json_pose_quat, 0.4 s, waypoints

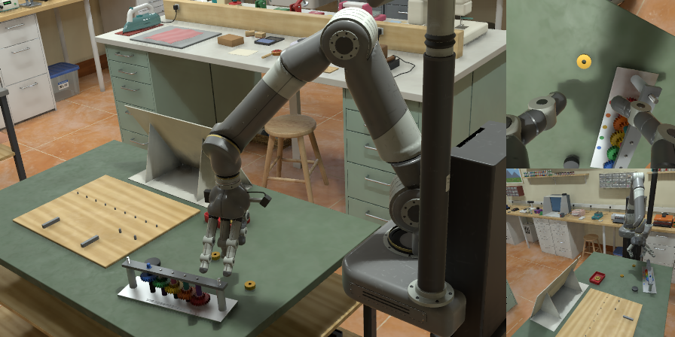R 465 177 135, 1 0 -100, -38 93 0, 53, tips 0 -41 176, 30 125 157, 0 35 178, -30 124 158. Base. Camera -591 1182 1042, 63 -65 -43, -74 -66 -8
{"arm": {"position": [0.465, 0.177, 0.135], "rotation": [0.004, -0.191, 0.982, 0.001], "gripper": 0.053, "thumb": [0.000, -0.041, 0.176], "index": [0.030, 0.125, 0.157], "middle": [0.000, 0.035, 0.178], "ring": [-0.030, 0.124, 0.158]}, "base": [0.000, 0.000, 0.000]}

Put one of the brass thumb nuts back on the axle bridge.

{"arm": {"position": [0.449, 0.157, 0.087], "rotation": [0.000, -0.437, 0.899, 0.000], "gripper": 0.052, "thumb": [0.000, -0.039, 0.176], "middle": [0.000, 0.037, 0.178], "ring": [-0.030, 0.126, 0.156]}}
